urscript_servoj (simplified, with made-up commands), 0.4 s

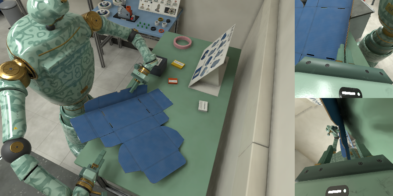R joints 79 47 -104 48 -42 114 -58, 511 -276 881, -18 97 -17, -18 -20 -96, 70. L joints 37 51 -41 109 131 -82 -62, 398 132 867, -18 -82 -55, -91 35 -23, 3. Torso joints 275. Base. Camera 859 -461 1726, -32 54 -78, 87 50 -1
right: servoj([1.3817, 0.8181, -1.8158, 0.8389, -0.7351, 1.9935, -1.0170])
right: rq_move(93)
left: servoj([0.6543, 0.8867, -0.7210, 1.9057, 2.2797, -1.4371, -1.0845])
left: rq_move(249)
set_torso([0.275])
set_base([0.000, 0.000, 0.0000])

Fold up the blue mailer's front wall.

right: servoj([1.3738, 0.8334, -1.7840, 0.9814, -0.6745, 1.8181, -0.9185])
right: rq_move(162)
left: servoj([0.6522, 0.8852, -0.7193, 1.9015, 2.2870, -1.4376, -1.0903])
left: rq_move(255)
